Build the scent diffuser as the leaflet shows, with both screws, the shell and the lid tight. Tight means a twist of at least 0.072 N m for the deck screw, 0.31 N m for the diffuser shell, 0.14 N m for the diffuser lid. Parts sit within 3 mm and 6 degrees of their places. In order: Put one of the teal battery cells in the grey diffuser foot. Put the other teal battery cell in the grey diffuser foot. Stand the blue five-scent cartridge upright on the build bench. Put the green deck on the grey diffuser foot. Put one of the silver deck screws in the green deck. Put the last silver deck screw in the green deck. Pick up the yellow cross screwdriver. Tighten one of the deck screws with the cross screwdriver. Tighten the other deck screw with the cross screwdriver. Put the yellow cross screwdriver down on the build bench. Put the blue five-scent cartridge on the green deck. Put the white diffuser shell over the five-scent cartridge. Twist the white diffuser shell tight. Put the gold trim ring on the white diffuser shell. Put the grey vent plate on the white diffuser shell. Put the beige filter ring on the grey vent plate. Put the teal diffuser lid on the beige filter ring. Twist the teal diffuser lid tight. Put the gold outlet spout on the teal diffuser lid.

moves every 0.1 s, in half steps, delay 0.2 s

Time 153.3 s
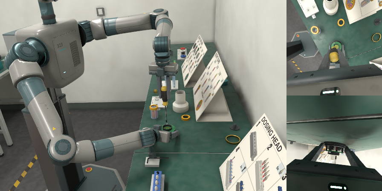C526 R514696530540544580411500545091e409651446 L513651536500600500593500464028e514570620

L501514502500508500500
L499512503500548500500
L497510503500592500500e501510502
L498510505500628500500e500508500
L498510505500646500500e500508500
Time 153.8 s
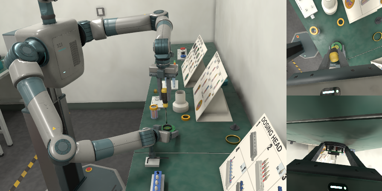C526 R514696530540544580411500545091e409651446 L513653537500600500591500458028e514572620

L498510505500652500500e501510502
L500510504500654500500e501510502
L500510504498656501500e501510502
L500508504498656501500
L500508504497654499500
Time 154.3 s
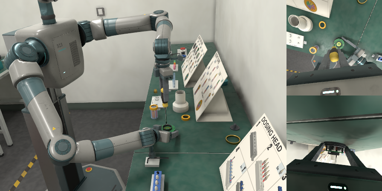C526 R514696530541544580411500545091e409651446 L513653537500600500519500402028e514572621

L501508504497652499500
L501508504498652501500e501510502
L503510501498652501500e500508500
L503510501498654501500e500508500
L500510500498654501500e500508500
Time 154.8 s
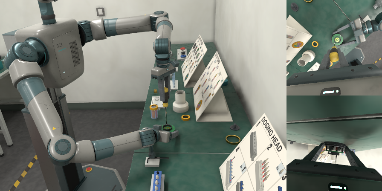C526 R514696530541544580411500545091e409651446 L513653538500600501424500435028e515573622

L500510500498656501500
L499510498498656501500
L499510498498656501500
L499510498498656501500e501512497
L499510496498656501500e500510496
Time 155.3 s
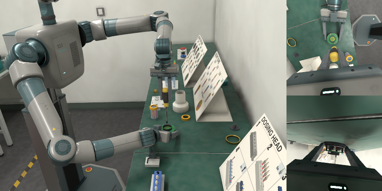C526 R514696530541544580411501545091e409651445 L514653538500600501406500535028e515573621

L499510496499656503500e500508496
L497510497499656503500e500512496
L497510497499656503500e500512496
L495510498499656503500e500512496
L495510498499656503500e500512496
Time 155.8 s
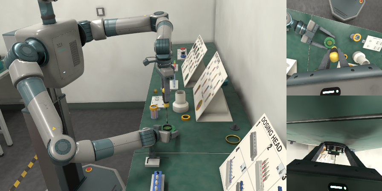C526 R514696530541544580411500545091e409651446 L514653537501600501485499599028e515574620

L493510498499654503500e500512500
L496510500499620503500
L496510500498574501500
L496510501498536501500
L496510501498514501500
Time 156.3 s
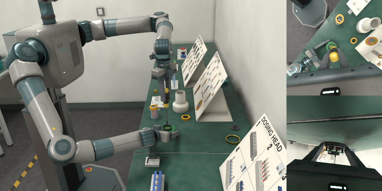C526 R514696530541544580411501545091e409651446 L514653536501600501577499564028e515574620

hold
hold
L496502501
L496496500498492501500
L498494501498454501500
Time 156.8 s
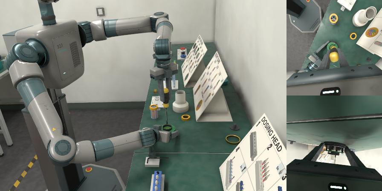C526 R514696530541544580411500545091e409651445 L514653536501600501586499551028e515574620

L499494503498408501500e500498500
L501494504500372500500e500496500
L501494504500356500500e500494500
L501496504500350500500e500496500
L500498506500348500500e500498500
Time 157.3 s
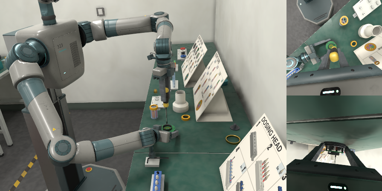C526 R514696530541544580411500545091e409651445 L514653536500600500551500586028e515574621

L500498506500346500500e500498500
L498498507500346500500e500498500
L498498507500346500500e500498500
L496500506500346500500
L494500507500346500500
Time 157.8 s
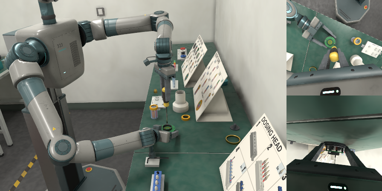C526 R514696530540544580411500545091e409651446 L514652537500600500450500587028e515573621

L493498505500346500500e500498500
L495498504500346500500e499496498
L494498502500346500500e499492498
L494498500500346500500
L494498500500348500500
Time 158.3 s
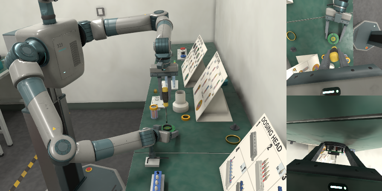C526 R514696531540544580411500545091e409651446 L513653538500600500400500499028e514572622

L493498498500350500500
L495498498498350501500e500498494
L497498497498348501500e500494494
L497498497500348500500e500494494
L497498499500346500500e500496494
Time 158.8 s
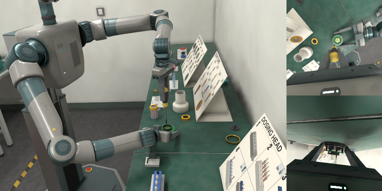C526 R514696531540544580411500545091e409651445 L513653537500600500451500413028e514571622

L497498497500346500500e500498494
L497498497500350500500e500496494
L497504499500384500500
L500512500500434500500
L499512503500508500500
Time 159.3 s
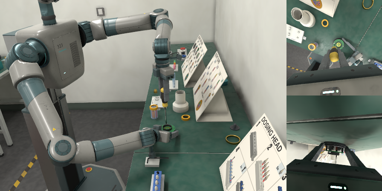C526 R514696531540544580411500545091e409651445 L512653537500600500551500414028e514570621

L500510504500574500500
L498510505498620501500e501512504
L500510504498642501500e501512504
L500510504497652499500e501510502
L500510504497656499500e500514506
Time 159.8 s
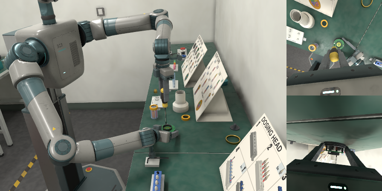C526 R514696531540544580411500545091e409651446 L512653537499600500530501405028e514571620

L501510504497656499500e500514506
L501510504498656501500e501514508
L503510503498656501500e501514508
L503510501496656501500e501514504
L503510501496658501500e501514502
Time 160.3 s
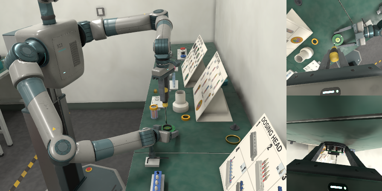C526 R514696531541544580411500545091e409651446 L513653538500600501432501427028e514571621

L502510499496658501500e501514502
L501510497496658501500e501516502
L499510496496656501500e501516502
L499512496496656501500e501516502
L497512497496656501500e501516502
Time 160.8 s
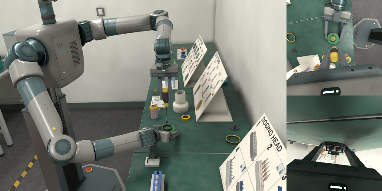C526 R514696531541544580411500545091e409651446 L514653538500600502403500524028e514572621

L497512497497658503500e501516502
L497512497499658503500e501516497
L497512497499658503500e500516496
L494512496499656503500e500514496
L492512497499656503500e500514496
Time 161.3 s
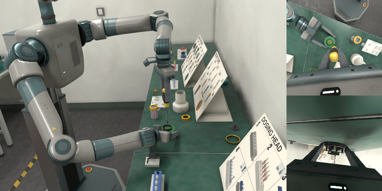C526 R514696531540544580411500545091e409651446 L514653537501600501474499597028e515572621

L492512497499656503500e500514496
L493512498499656503500e500514496
L494504500499624503500
L494496502
L497494503499502503500
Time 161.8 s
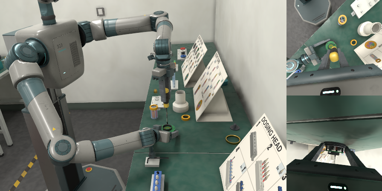C526 R514696531541544580411500545091e409651446 L514653536501600500571499570028e515573620

L497492503501434502500
L500492504500386500500e500496500
L500494504500362500500e500494500
L500496504500352500500e500494500
L498498507500348500500e500496500
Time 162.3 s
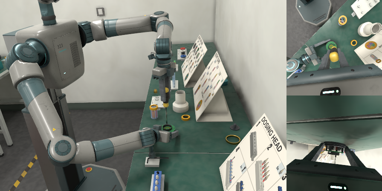C526 R514696531540544580411500545091e409651445 L514653537500600500556500583028e514573621

L498500507500346500500e500498500
L498500505500346500500e500498500
L498500505500346500500e500500500
L498498505500346500500e500498500
L498498505500346500500e500498500
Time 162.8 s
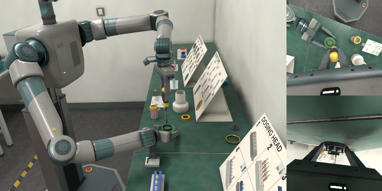C526 R514696531540544580411500545091e409651446 L514653537500600500456500590028e514572622

L497498503500346500500e500496494
L497498503500346500500e500496494
L494498502500348500500e500496494
L494496502500350500500e500498494
L494496500500350500500e500498494
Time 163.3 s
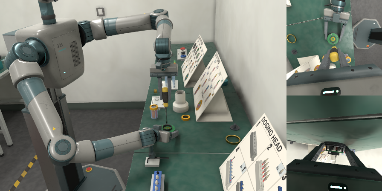C526 R514696531540544580411500545091e409651446 L513653538500600500400500505028e514571622

L494498500500350500500e500498494
L496498500500348500500e500496494
L497498499498348501500e500496494
L497498497498346501500e500496494
L497500497498346501500e500496494
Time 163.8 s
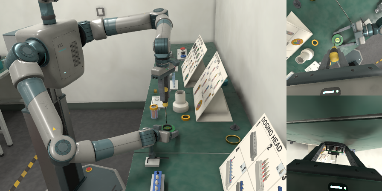C526 R514696531540544580411500545091e409651446 L513653538500600500445500416028e514569621

L499500496500346500500e500496489
L499498496500346500500e500496489
L499498496500372500500e500498494
L499498498500416500500
hold
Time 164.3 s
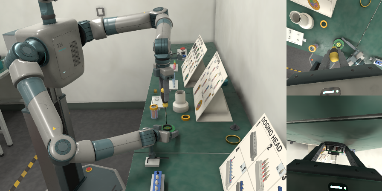C526 R514696531540544580411500545091e409651446 L513653537500600500546500411028e514568620

hold
hold
hold
hold
L499506503
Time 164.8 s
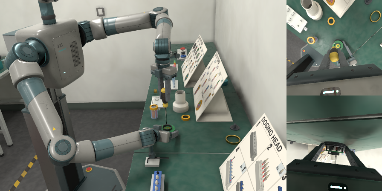C526 R514696531540544580411500545091e409651446 L513653536500600500568500427028e514568620

L499514503500508500500
L497514503500548500500
L497512503500592500500
L498512505500628500500e501514504
L498512507498646501500e501512504
L500512506498652501500e501512508
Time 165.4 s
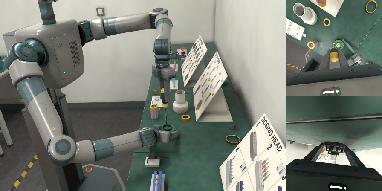C526 R514696531540544580411500545091e409651446 L513653537500600500544500410028e514569620

L500512506498654501500e501514502
L500512504499656498500e501516502
L500512504499656498500e501514502
L501512504497656499500e501514504
L503512503498656501500e501514504
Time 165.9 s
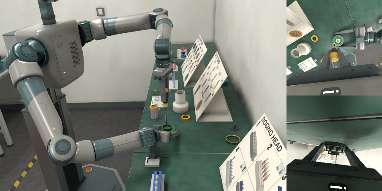C526 R514696531541544580411500545091e409651446 L513653538499600501445500417028e514569621

L503512503498656501500e501516504
L503512501497656499500e501516502
L502512499497656499500e501516502
L501512497497656499500e501516497
L500512496498654501500e501514497
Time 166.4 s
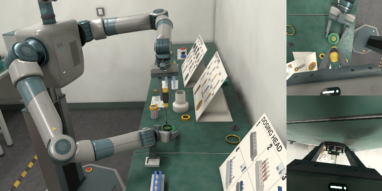C526 R514696531541544580411500545091e409651446 L513653538499600501400499508028e514570621

L500512496498654501500e501514497
L499512496498656501500e500514496
L498512494496656501500e500516500
L496512495496656501500e501516502
L494512496496656501500e501516497
